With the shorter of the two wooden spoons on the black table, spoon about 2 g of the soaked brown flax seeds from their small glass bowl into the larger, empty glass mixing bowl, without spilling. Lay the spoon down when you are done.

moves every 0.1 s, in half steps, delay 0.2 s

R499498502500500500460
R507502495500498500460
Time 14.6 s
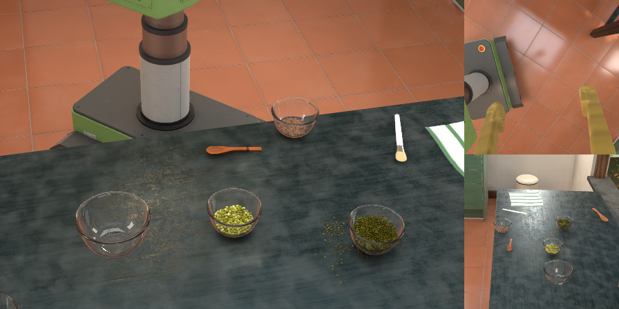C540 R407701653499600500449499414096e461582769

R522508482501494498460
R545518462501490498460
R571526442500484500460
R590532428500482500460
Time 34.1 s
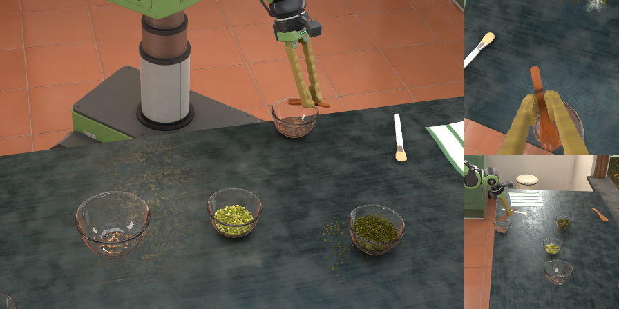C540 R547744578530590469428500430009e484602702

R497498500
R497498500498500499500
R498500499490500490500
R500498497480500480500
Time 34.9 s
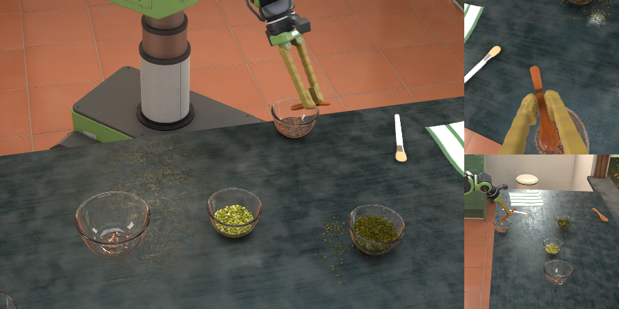C540 R547744577545577454429500430009e481602702

R498506499471500472500
R498512496474500472500
R498516499475500473500
R500518500476500476500
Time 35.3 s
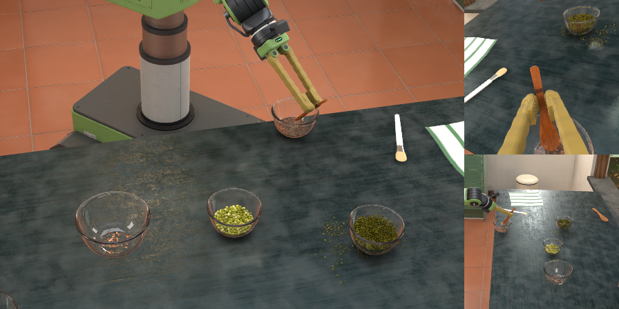C540 R547746576559554440428500430009e481606694

R498518499485498486500
R496516502
R493510505506500505500
R493508505511500511500
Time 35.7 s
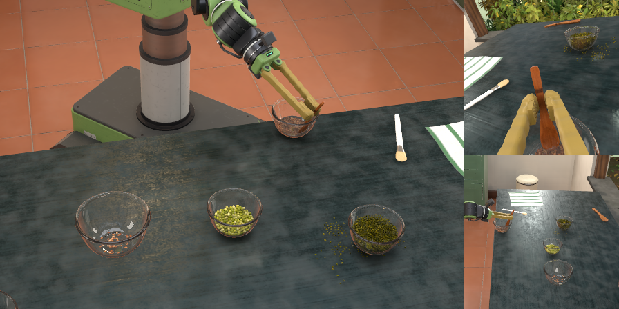C540 R547750576564539434429500430009e482614685

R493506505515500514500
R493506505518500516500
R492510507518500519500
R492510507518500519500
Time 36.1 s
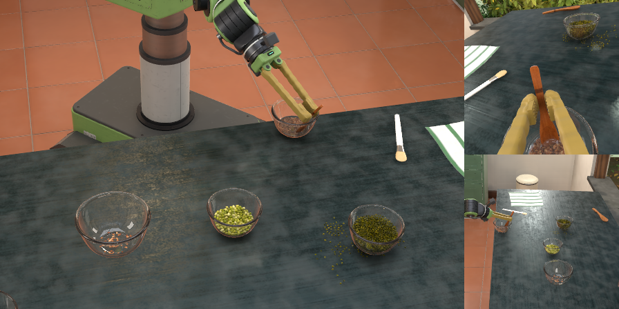C540 R546752577560552439429500430009e482610689

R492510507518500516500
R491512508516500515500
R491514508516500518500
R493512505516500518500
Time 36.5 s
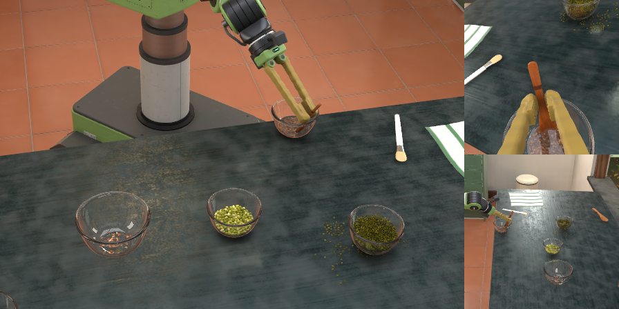C540 R545753579553566447429500430008e482607693

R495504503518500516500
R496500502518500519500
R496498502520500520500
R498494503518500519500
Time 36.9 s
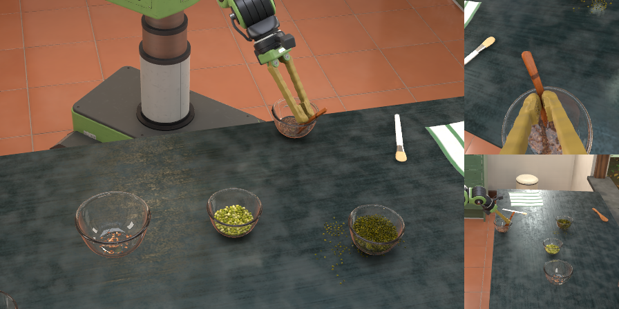C540 R544755579543579456429500430002e483606696

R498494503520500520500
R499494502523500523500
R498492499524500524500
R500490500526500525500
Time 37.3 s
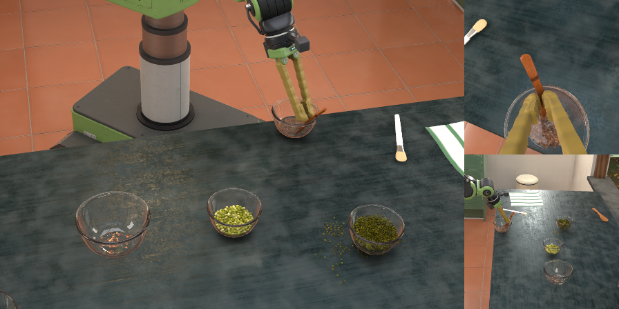C540 R543754579527592472429500430005e485606696

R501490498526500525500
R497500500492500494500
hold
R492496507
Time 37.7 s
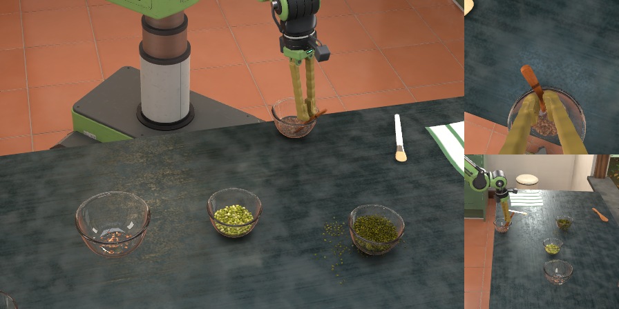C540 R543754580522595477429500430005e487608695

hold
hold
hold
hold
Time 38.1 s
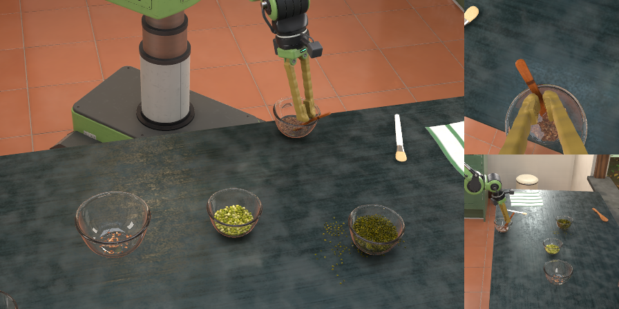C540 R543754580523594476429500430005e486607696

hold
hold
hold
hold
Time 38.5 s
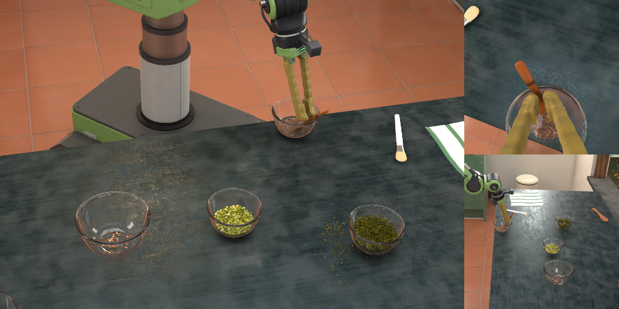C540 R544754580523594476429500430005e486607696

hold
hold
hold
hold
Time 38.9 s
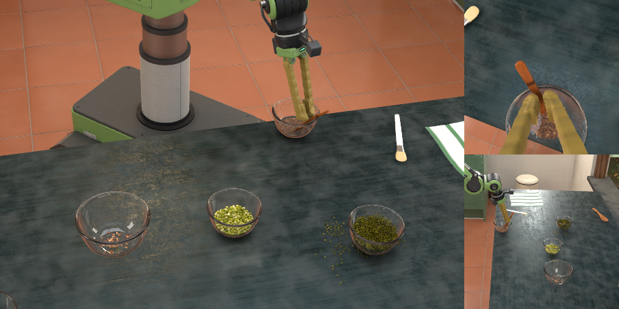C540 R543754580523594476429500430005e486607696

hold
hold
hold
R495490503501500498509
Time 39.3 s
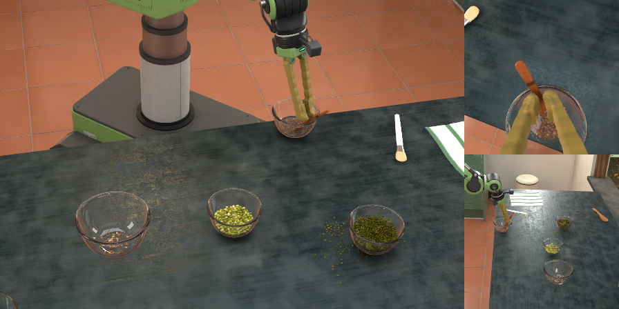C540 R543754580523594476429500430005e486607696

R492482504500500497500
R493476502495496493500
R500472500489492489500
R508476496484486482500
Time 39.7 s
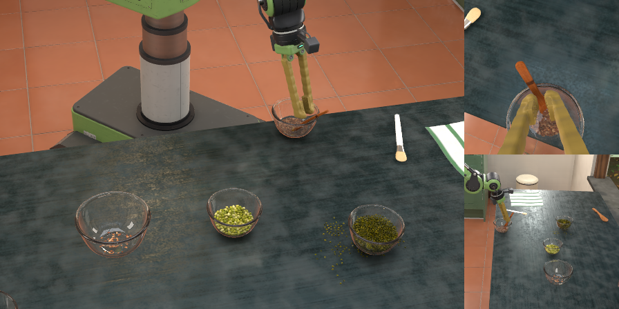C540 R543751580526593475430500429014e485605698

R516482492479484476500
R517486488477482471500
R516486490478482470500
R513488490481482470500
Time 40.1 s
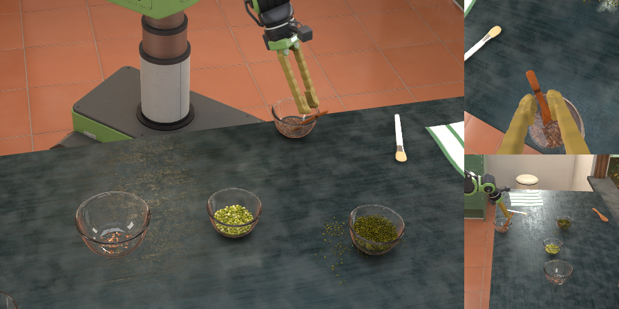C540 R546747578544583466439500421014e481603699

R512488491482482471500
R508492493486486476500
R505494494492490484500
R503496500496494492500
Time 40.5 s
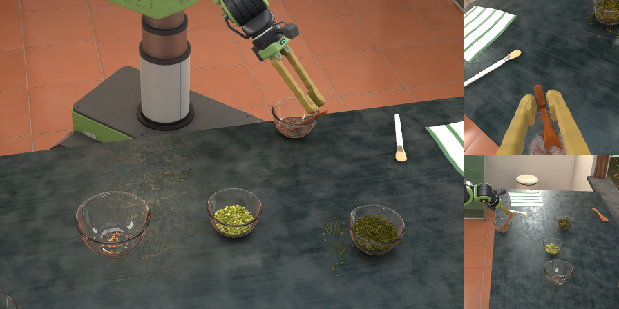C540 R549745576563568462449500414014e479606694

hold
hold
hold
R503500500500498500512
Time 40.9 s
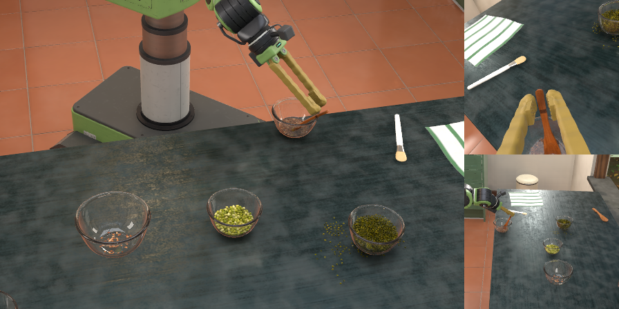C540 R549745576566565463451500413014e478607693

R508504499502496501500
R511508499
R511510496
R509510495
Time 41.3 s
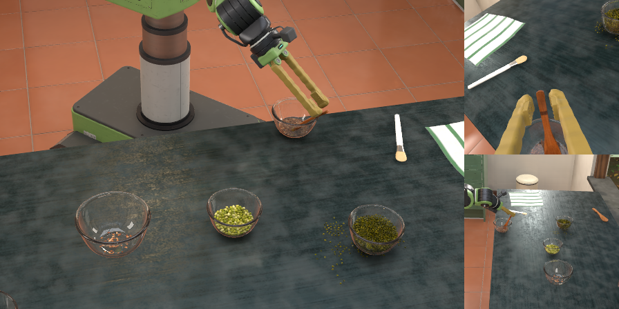C540 R551746576567566464452501412026e479608691

R508508496
R506504499
R501500498
hold
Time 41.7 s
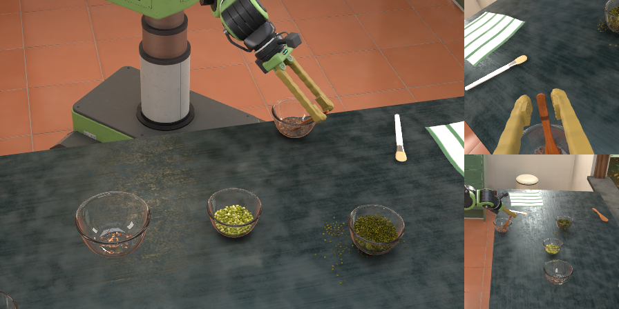C540 R553749575567566465452501412026e480610690

hold
R499498502
hold
R499498502500500500481
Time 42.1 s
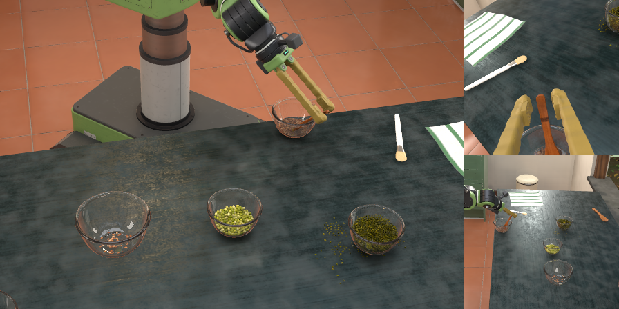C540 R553749575567566465452501412026e481610690

R497498500
hold
hold
hold
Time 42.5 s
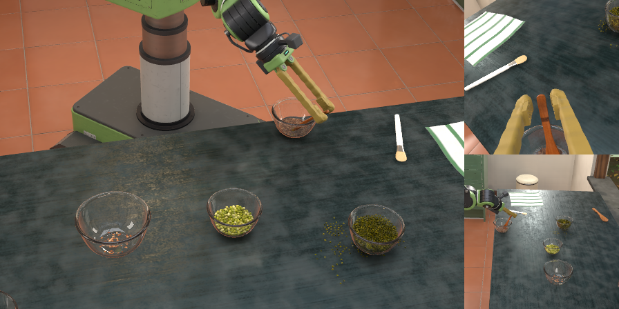C540 R553749575566566465452501412017e481610690

hold
hold
hold
hold
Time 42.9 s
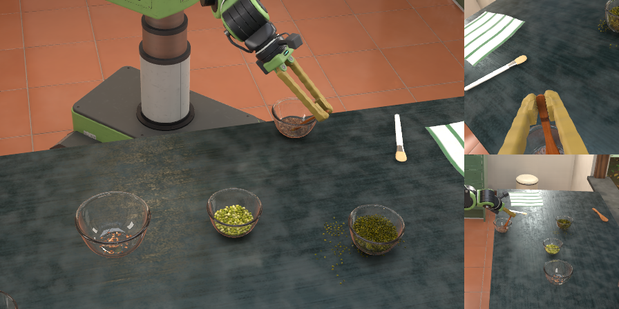C540 R553749575566566465452501412007e481610689

R496494502497500498500
R495488503495500493500
R491480505494500488500
R488476506492500484500
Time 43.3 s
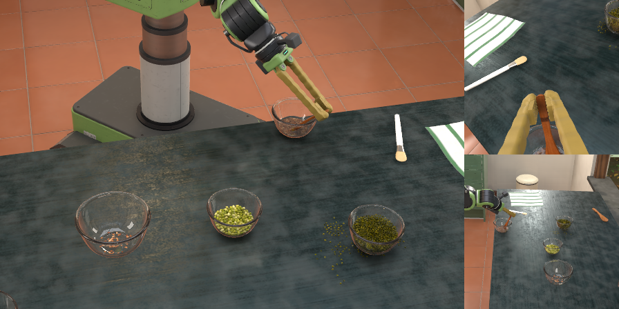C540 R553748575568564463452500412007e480609690

R488472506491500483500
R488472506492500484500
R487474507493500487500
R489474507494500488500
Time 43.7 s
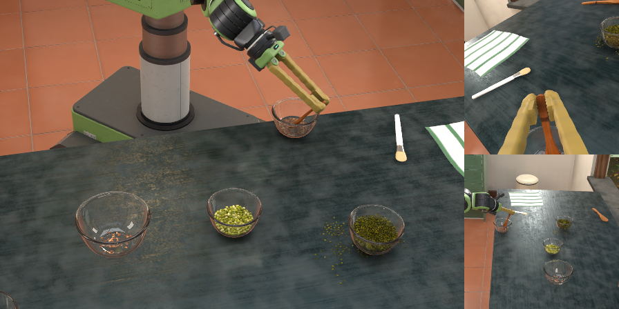C540 R551742576575553460452500412007e477609690

R493472505495500491500
R493470502
R497466500502498504500
R501464493507498513500
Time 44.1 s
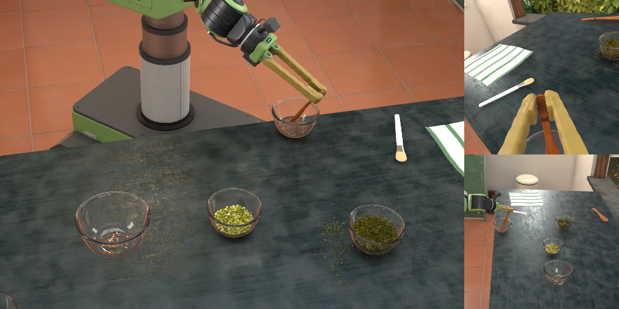C540 R549736577577547458452500412007e475607692

R501472483511500521500
R495484473515502527500
R487500465515502530500
R482512458517500531500
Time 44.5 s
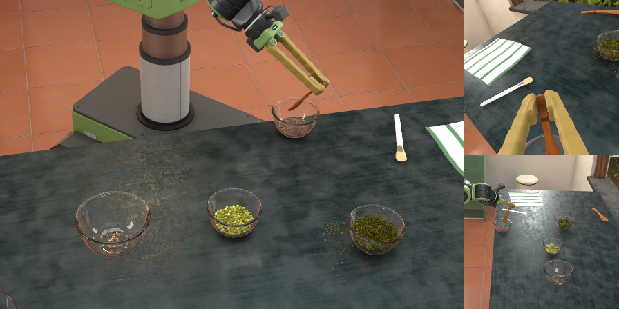C540 R549731573570561463453500412007e475602699

R481524457518500532500
R478532460517500534500
R476540466515500532500
R476550469515502532500
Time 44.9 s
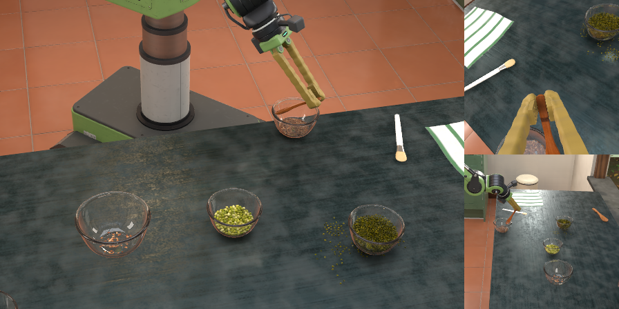C540 R545736564552581473453501412007e478606694

R477554471517502534500
R474554475517500534500
R473554473517500534500
R473554476515500532500
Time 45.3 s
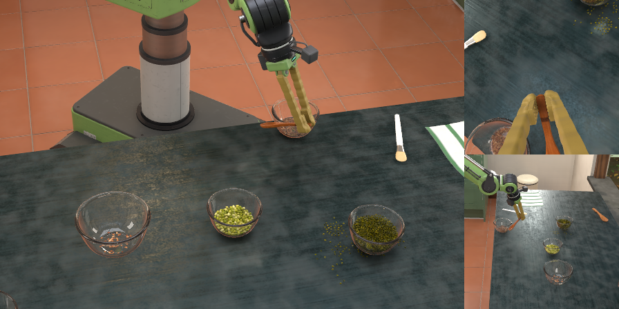C540 R539750557528595486452501412007e483615683

R476548481515500527500
R481542488511500521500
R491534493508500516500
R497528498504500511500
